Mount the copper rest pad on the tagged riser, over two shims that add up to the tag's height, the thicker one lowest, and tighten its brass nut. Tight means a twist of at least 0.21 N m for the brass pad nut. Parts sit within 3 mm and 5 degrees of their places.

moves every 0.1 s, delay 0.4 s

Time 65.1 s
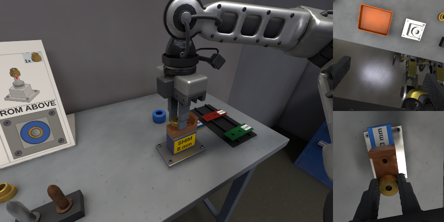C533 R506551321500600499535499406026e577504320 L386490239500600500587500549110e411470181 E471533

R498499501500558500500e499492496
R498499501500557500500e499491496
R498499502501557500500e499491496
R499499502501558500500e499491496
R499499502501558499500e499491495
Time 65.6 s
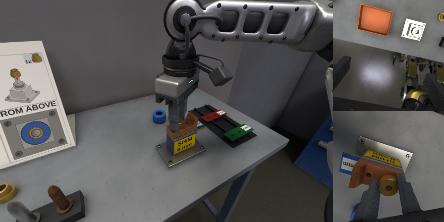C533 R506551320500600499433500426026e577500318 L386491239500600500587500549110e411470181 E471533

R499499502501558499500e498490495
R499499502501558499500e498489495
R499500502501557499500e497488494
R500500502501557499500e497488493
R500500502500554499500
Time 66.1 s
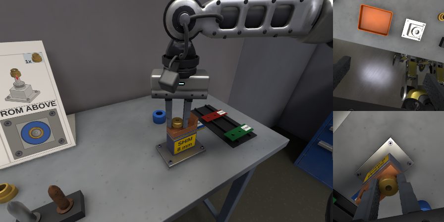C533 R505551320500600499403500525026e577495315 L386490239500600500587500549110e411470181 E471533

R500499502500534499500
R500499501500512499500
hold
hold
R500499501500497499514
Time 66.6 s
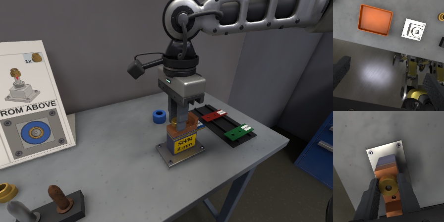C533 R505551321500600499463500593026e577490312 L386490239500600500587500549110e411470181 E471533

R500499501500490500510
R501500501500471500500
R501500500500452500500
R500500500500443500500e500508506
R500500500500442500500e499507505
